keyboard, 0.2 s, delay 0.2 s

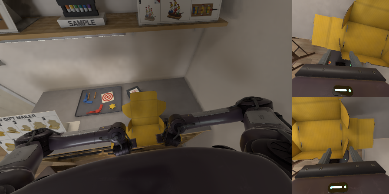R 111 682 157, -4 97 23, 99 1 14, 60. L -111 684 120, -3 97 25, 98 -2 22, 60. Base. Head -9 54. Camera 1588, 0 81 58, 100 0 0

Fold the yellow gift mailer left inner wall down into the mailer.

R> a14 w7 L> a24 f2 s8 i2 e1 j1
